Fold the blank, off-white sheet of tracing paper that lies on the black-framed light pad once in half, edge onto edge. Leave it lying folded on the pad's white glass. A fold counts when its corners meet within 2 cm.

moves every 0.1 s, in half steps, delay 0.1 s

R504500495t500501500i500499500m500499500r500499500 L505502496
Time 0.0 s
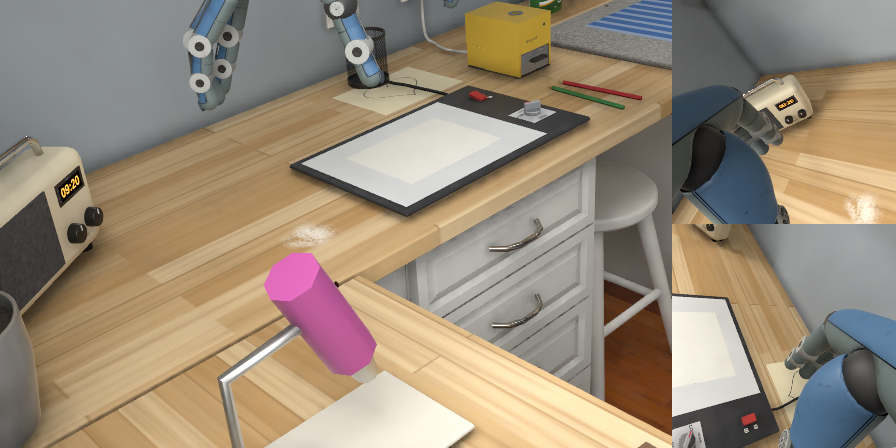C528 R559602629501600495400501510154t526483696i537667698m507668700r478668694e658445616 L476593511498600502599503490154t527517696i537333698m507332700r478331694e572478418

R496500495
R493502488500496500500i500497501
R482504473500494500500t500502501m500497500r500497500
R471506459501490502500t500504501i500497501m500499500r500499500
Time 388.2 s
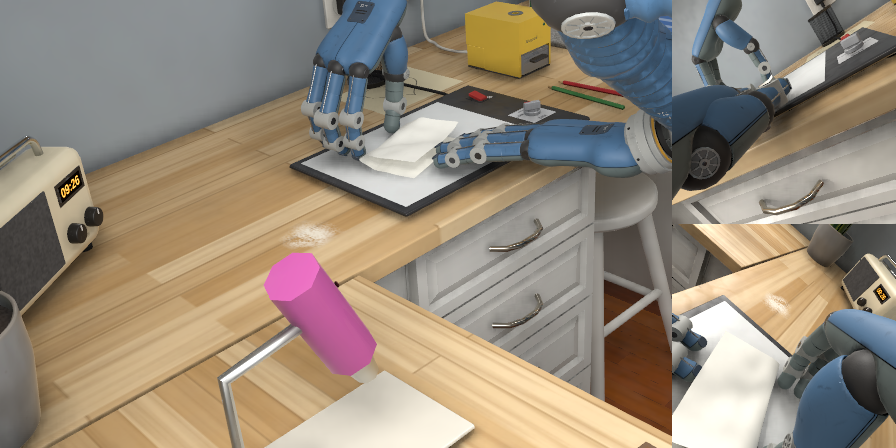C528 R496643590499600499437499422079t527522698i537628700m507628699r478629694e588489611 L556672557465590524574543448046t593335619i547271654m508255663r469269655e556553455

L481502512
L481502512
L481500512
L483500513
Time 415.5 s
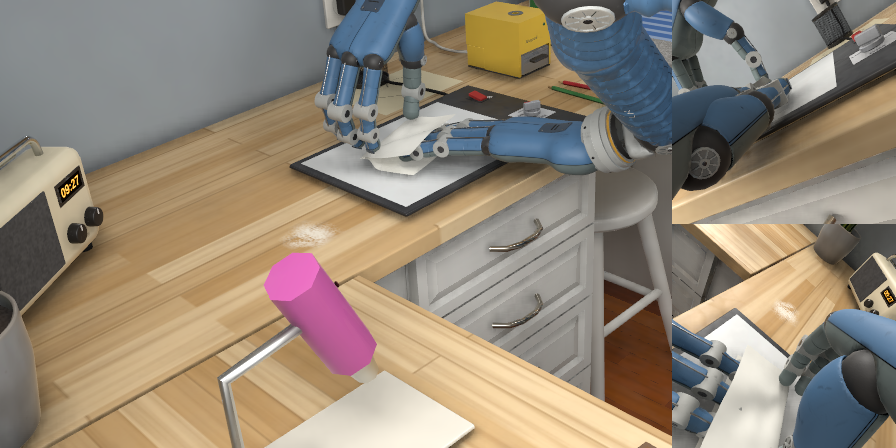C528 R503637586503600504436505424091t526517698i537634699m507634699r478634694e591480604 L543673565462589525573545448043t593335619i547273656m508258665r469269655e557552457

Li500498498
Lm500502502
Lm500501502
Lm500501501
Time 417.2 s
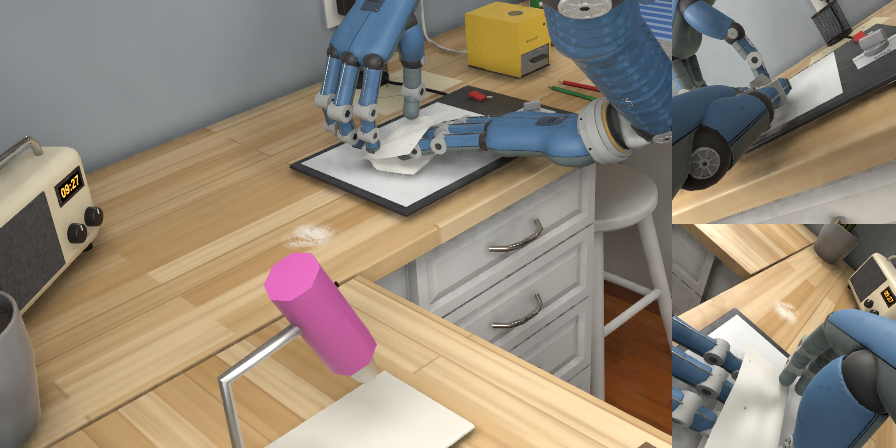C528 R503637586503600504436505424091t526517698i537634699m507634699r478634694e591480604 L543671565465591524574542448046t593335619i547271654m508255662r469269655e557549456

L506500498
L508500494
L513502490
L517502487
L523502485
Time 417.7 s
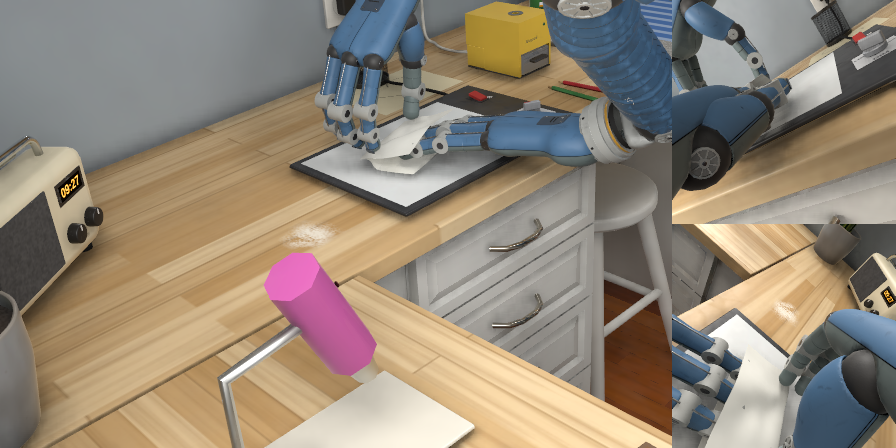C528 R503637586503600504436505424091t526517698i537634699m507634699r478634694e591480604 L544671564465591524574542448046t593335619i547271654m508255662r469269655e557549456

L529502483
L533502480
L536502478e496514485
L539504475e496514485
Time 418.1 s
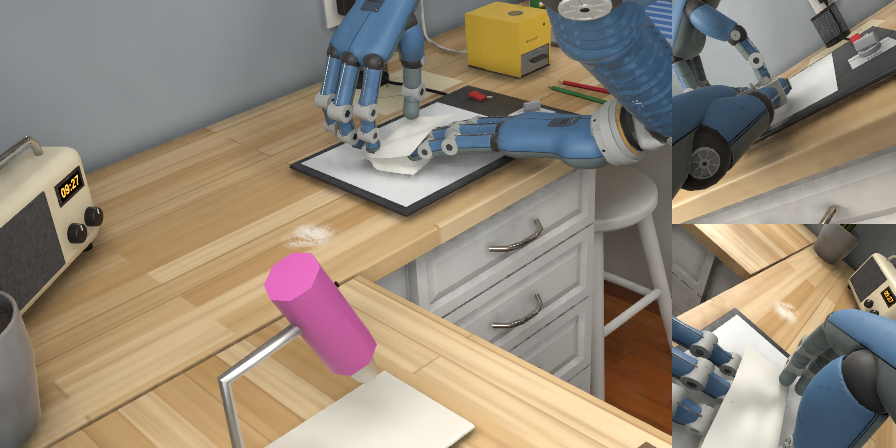C528 R503637586503600504436505424091t526517698i537634699m507634699r478634694e591480604 L547671562465590524574543448046t593335619i547271654m508255662r469269655e556549456

L539504475e496514485
L539504475e495510484
L537502477e495508484
L537502477e495508484
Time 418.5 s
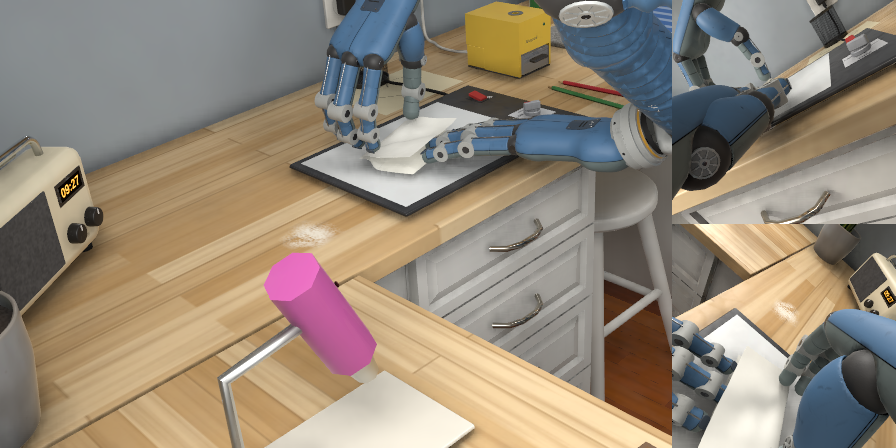C528 R503637586503600504436505424091t526517698i537634699m507634699r478634694e591480604 L553671558464590524574543448046t593335619i547271654m508255662r469269655e556551455

L536502478
L531502481
L528502484
L520502487
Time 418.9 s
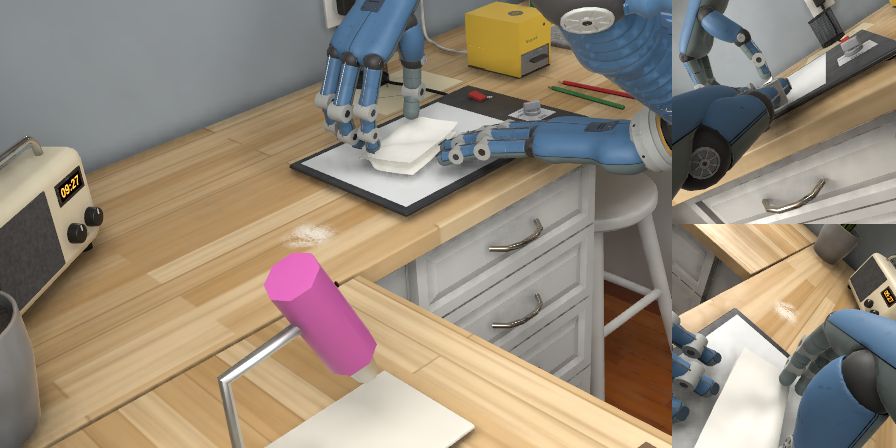C528 R503637586503600504436505424091t526517698i537634699m507634699r478634694e591480604 L558671555465590524574543448046t593335619i547271654m508255662r469269655e556552455

L516502491
L511502494
hold
hold
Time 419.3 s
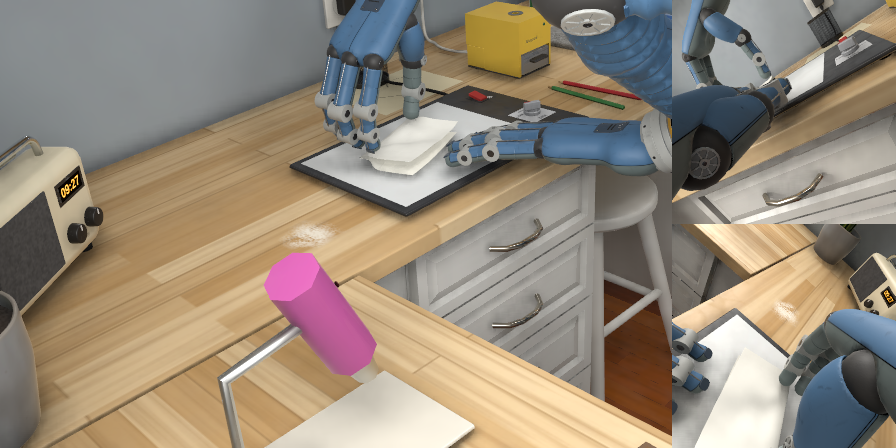C528 R503637586503600504436505424091t526517698i537634699m507634699r478634694e591480604 L560671553465590524574543448046t593335619i547271654m508255662r469269655e556553455

hold
R503498500
R503496500
R503494500
R503492500
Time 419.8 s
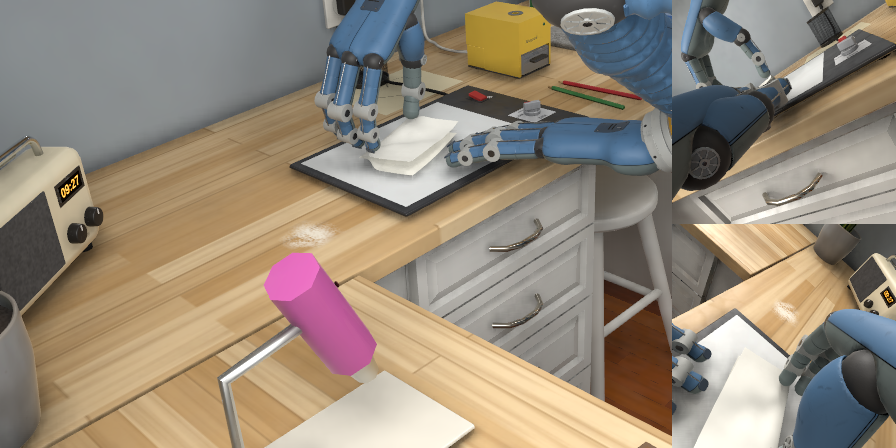C528 R503637585503600504436505424091t526517698i537634699m507634699r478634694e591480604 L561671553465591524574542448046t593335619i547271654m508255662r469269655e557552455

R503490500
R501490502
R501486502
R503484500
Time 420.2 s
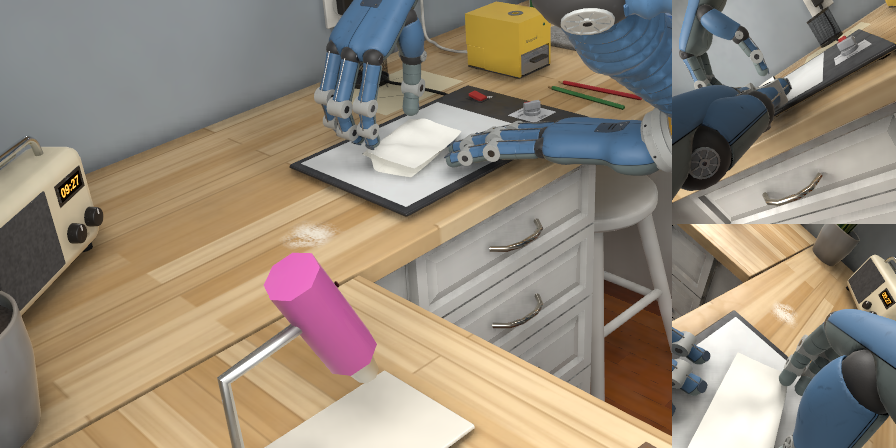C528 R503635586503600504436505424091t526517698i537634699m507634699r478634694e592478603 L561671553465591524574542448046t593335619i547271654m508255662r469269655e556552455

R503482500
R504482499
R503482500
R503484500
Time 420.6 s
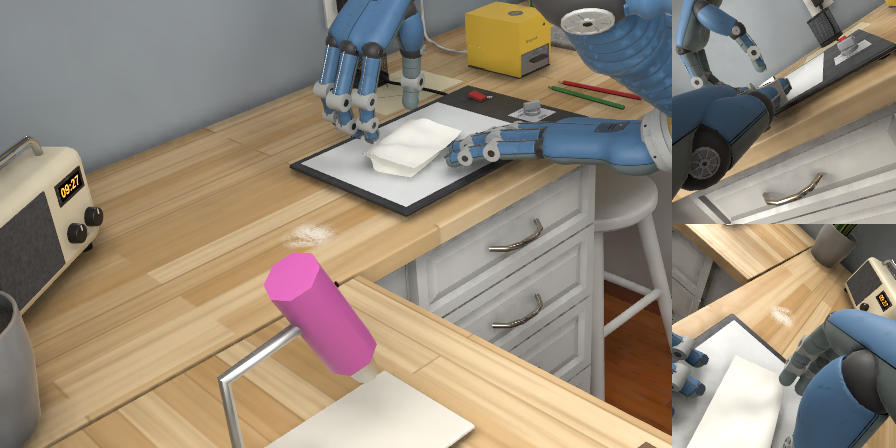C528 R503633585503600504436505424091t526517698i537634699m507634699r478634694e592477602 L561671553465591524574542448046t593335619i547271654m508255662r469269655e556552455

R503488500
hold
hold
hold
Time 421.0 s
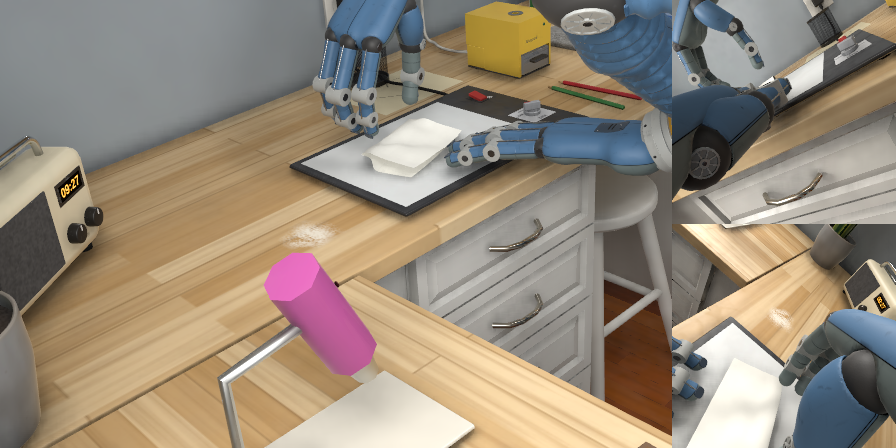C528 R503631585503600504436505424091t526517698i537634699m507634699r478634694e593475601 L561671553465591524574542448046t593335619i547271654m508255662r469269655e556552455

hold
R502498503
R504494505 L504500499
R507490510e465536484 L504496499
R511484514e469532489 L506492498
R518480524 L506488498
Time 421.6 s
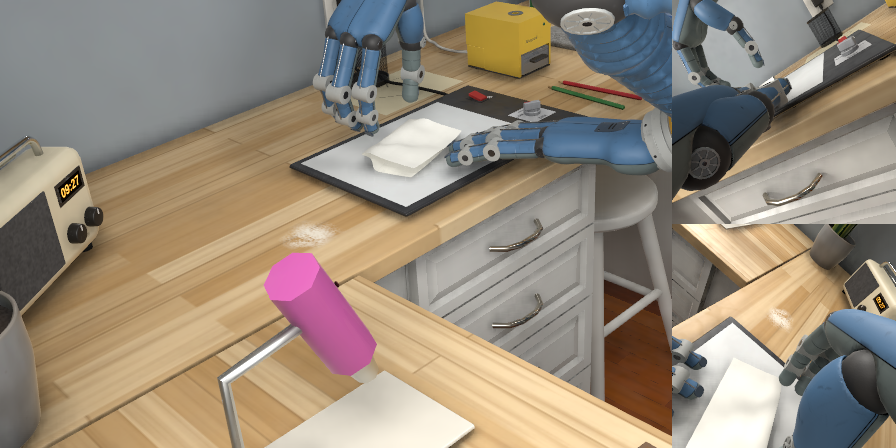C528 R503630586503600504436505424091t526517698i537634699m507634699r478634694e594474601 L561670553465591524574542448046t593335619i547271654m508255662r469269655e556552455

R524476532 L506488498
R529472541 L508486497
R534472547 L508484497
R538472557 L509482496
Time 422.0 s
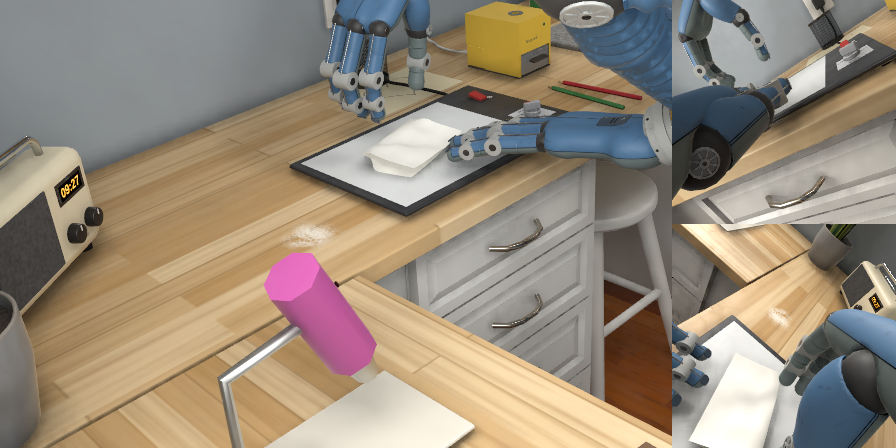C528 R507626591502600504436505424091t526517698i537634699m507634699r478634694e597472604 L561668553465591524574542448046t593335619i547271654m508255662r469269655e556551455

R542474561e486520508 L508480497
R545478566e487522513 L508480497
R547480568e487524515 L508480497
R549484571e484526512 L508480497
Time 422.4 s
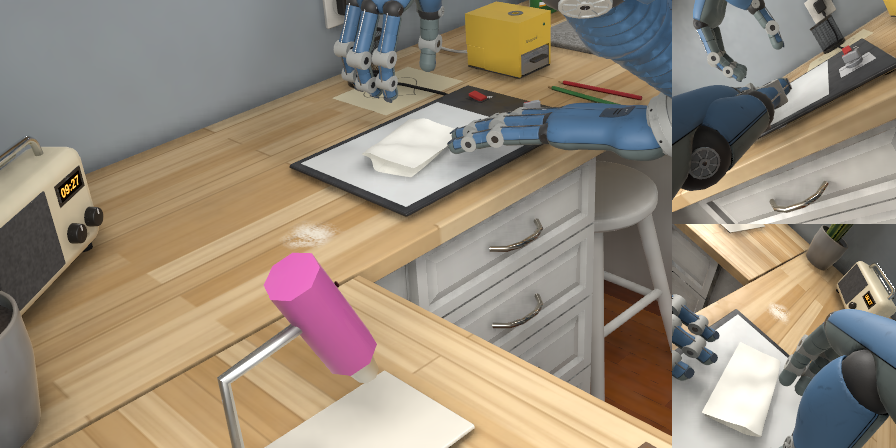C528 R513622600502600504436504424091t526517698i537634699m507634699r478634694e603468608 L562665553465590524574543448046t593335619i547271654m508255662r469269655e556548455

R549486571e483526513 L508482497
R549488571e478528511 L508482497
R545490566e476530511 L506484495
R542494558e470532507 L506486495
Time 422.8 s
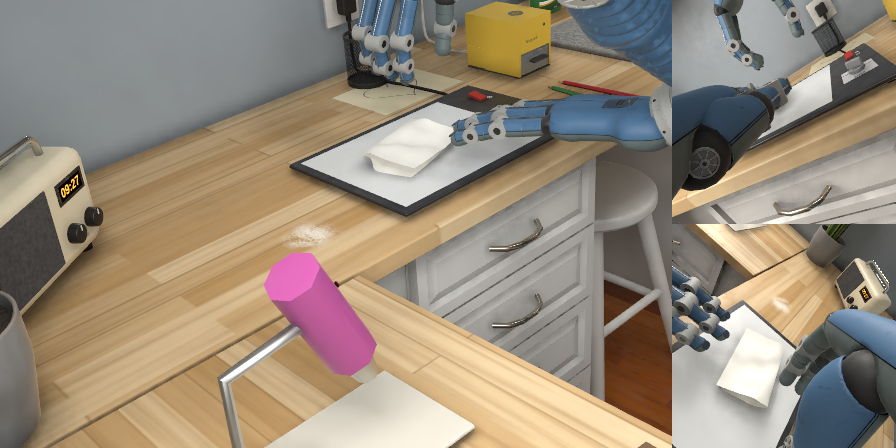C528 R520620611502600504436504424091t526517698i537634699m507634699r478634694e609466614 L563662552465591524574542448046t593335619i547271654m508255662r469269655e556546454

R536498551e465534504 L505488496
R526498538e459534499 L506492498
R519500528e454536495 L504494499
R512500516
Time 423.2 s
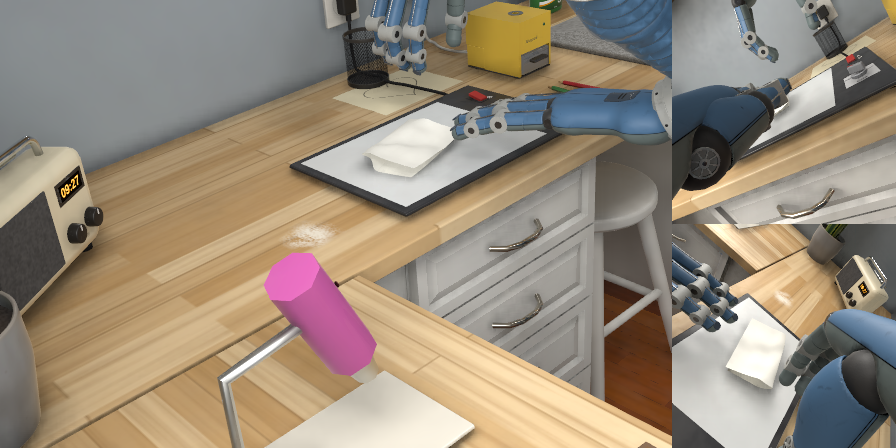C528 R525619618502600504436504424091t526517698i537634699m507634699r478634694e613466618 L563660552465591524574543448046t593335619i547271654m508255662r469269655e556544454

hold
hold
hold
hold
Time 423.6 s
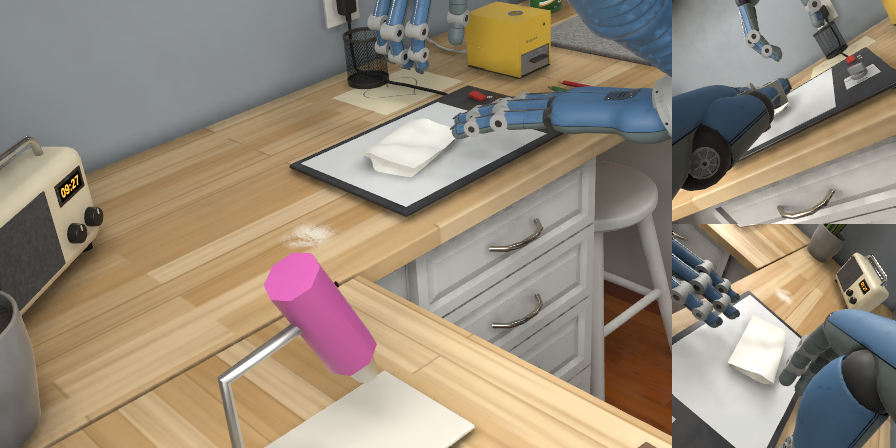C528 R526620620502600504436505424091t526517698i537634699m507634699r478634694e614466618 L563659552465591524574542448046t593335619i547271654m508255662r469269655e556544454

hold
R503496500t500498500i500501500m500501500r500502500 L502498496
R504492502t500496500i500503500m500504500r500504500 L498494491
R504486502t500495500i500505500m500505500r500505500 L493484485
R505480504i500503500m500503500r500503500 L487476477
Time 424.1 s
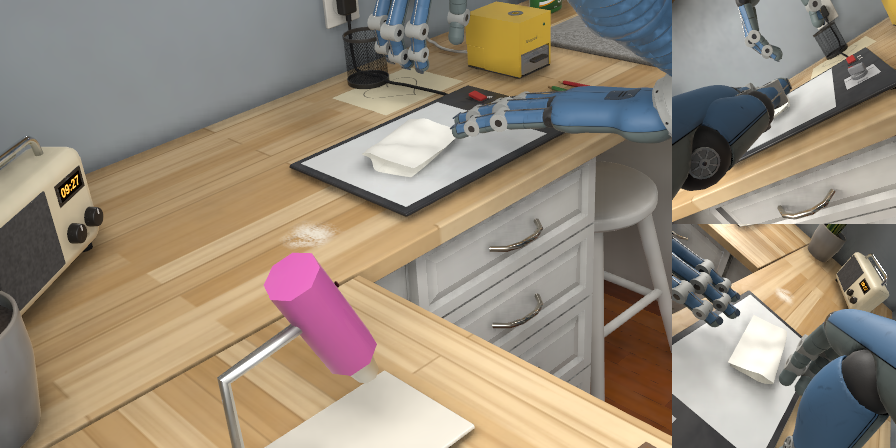C528 R526619620503600504436505424093t526515698i537634699m507635699r478635694e614465618 L563659552465591524574542448046t593335619i547271654m508255662r469269655e556544454

R505474504t501492500i500508500m500507500r500508500 L485468471
R505468504t501496500i500503500m500503500r500503500 L481462465e483462432
R505462504t500489500i500510500m500510500r500510500 L478456461e484458427
R506460505t500497500i500502500m500503500r500502500 L477452457e487450427
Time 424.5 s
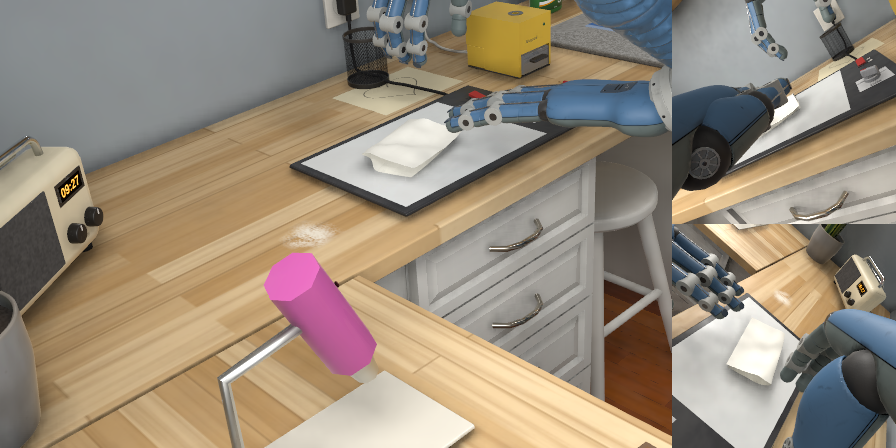C528 R526615620502600504436505424108t527508698i537642699m507642699r478643694e616463616 L560654547465590524574543447046t593335619i547271654m508255662r469269655e554537446

R506458505t500490500i500510500m500510500r500510500 L474448457e489446423
R506458505t500497500i500503500m500503500r500503500 L476448455e492444423
R506460505t500489500i500511500m500511500r500511500 L476452458e493448422
R506462505t500497500i500503500m500503500r500503500 L476454458e497448427
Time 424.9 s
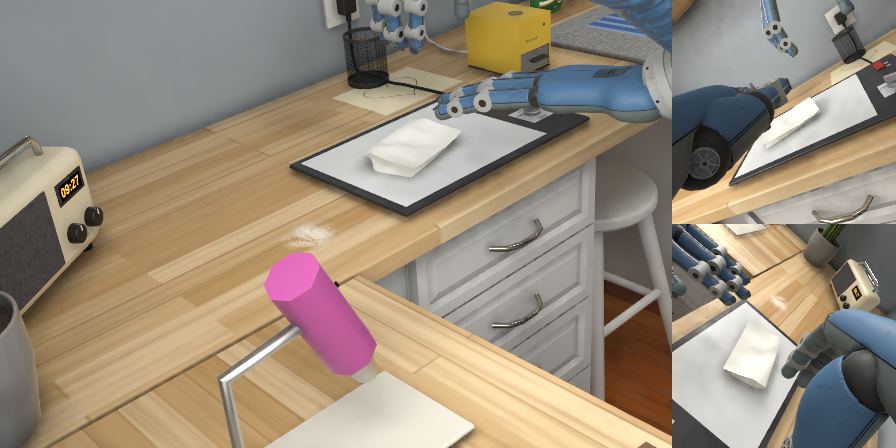C528 R527609621502600504435505424125t526499698i537650700m507650699r478651694e618459613 L556645540465591524574542447046t593335619i547271654m508255662r469269655e553529437

R504464505t500490500i500510500m500511500r500511500 L479458463
R504470505t500497500i500503500m500504500r500504500 L481464469
R505478504t500489498i500506500m500512500r500511500 L487474477
R504484502t501492498i500504500m500509500r500509500 L492482483
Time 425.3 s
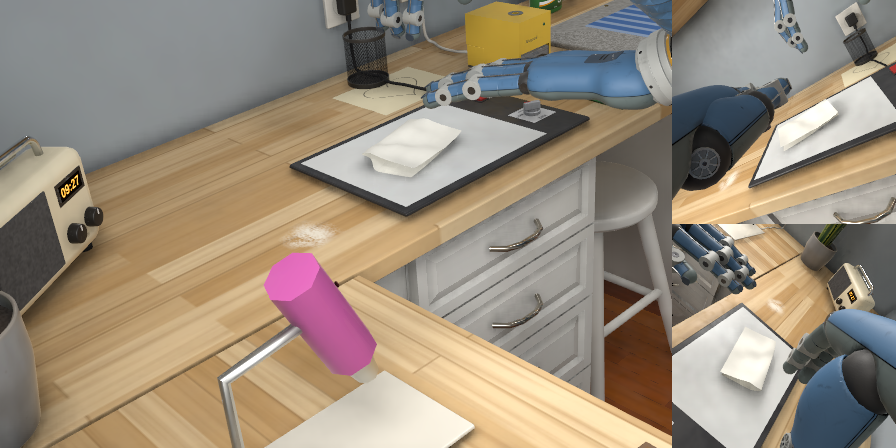C528 R527604622502600504435504424143t526490698i537659700m507659700r478660694e620457612 L552639535465590524574543447046t593335619i547271654m508255662r469269655e553523431

R504490502
Ri500505499
Rt500499500
hold
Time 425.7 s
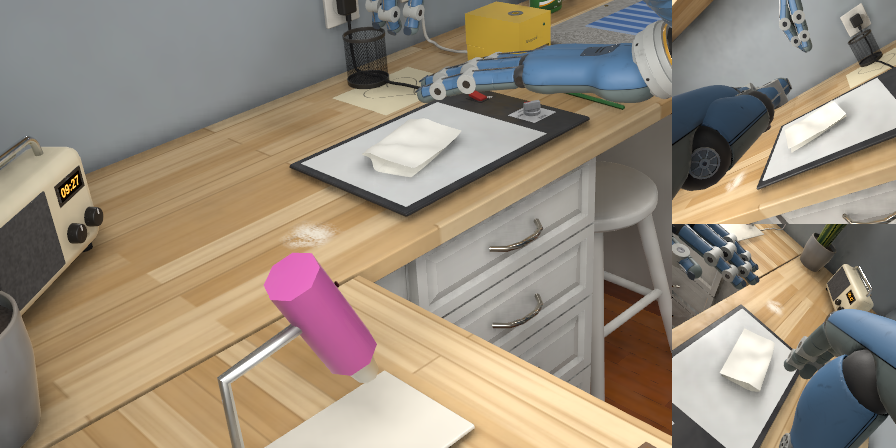C528 R527602622503600504436505424154t527482696i537664699m507668700r478669694e620456610 L551637533465591524574542447046t593335619i547271654m508255662r469269655e553520428

hold
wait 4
R503496498
hold
hold
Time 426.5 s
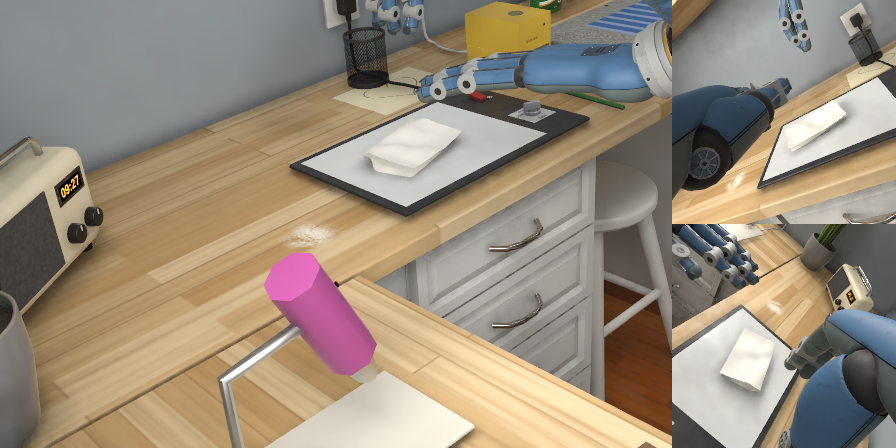C528 R527602622503600504436505424154t527482696i537666699m507668700r478669694e620456610 L551637533465591524574542448046t593335619i547271654m508255662r469269655e553520428

hold
R503500500
hold
hold
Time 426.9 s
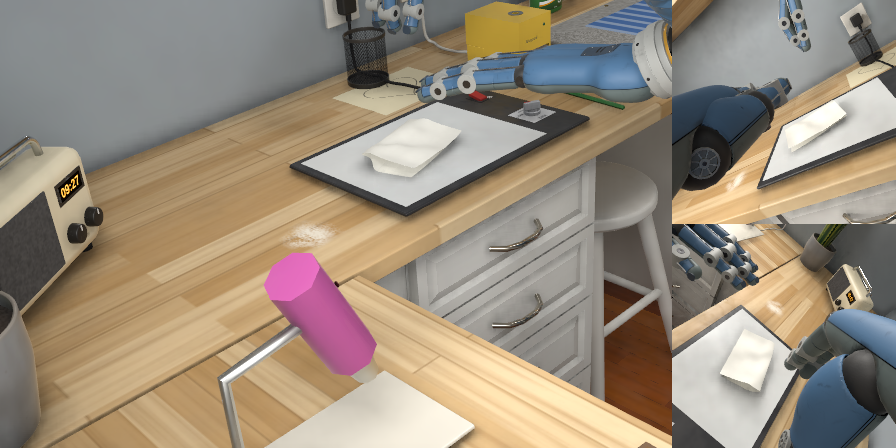C528 R527602622503600504436505424154t527482696i537666699m507668700r478669694e620456610 L551637533465591524574542448046t593335619i547271654m508255662r469269655e553520428

hold
hold
hold
hold
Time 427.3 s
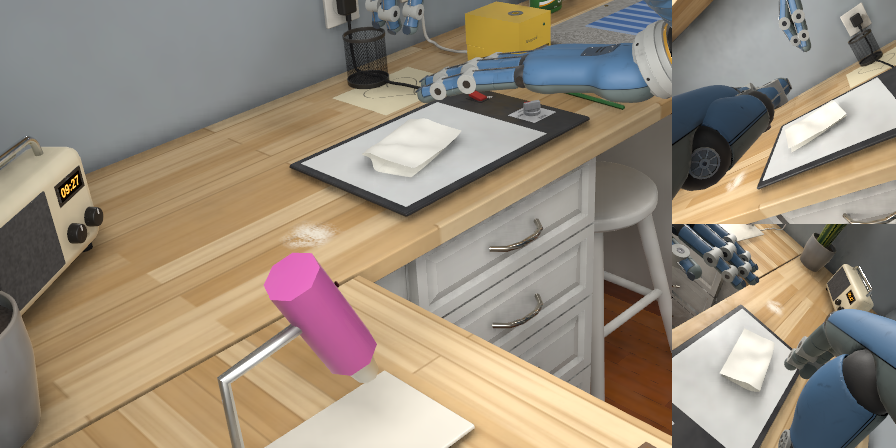C528 R527602622503600504436505424154t527482696i537666699m507668700r478669694e620456610 L551637533465591524574542448046t593335619i547271654m508255662r469269655e553520428

done
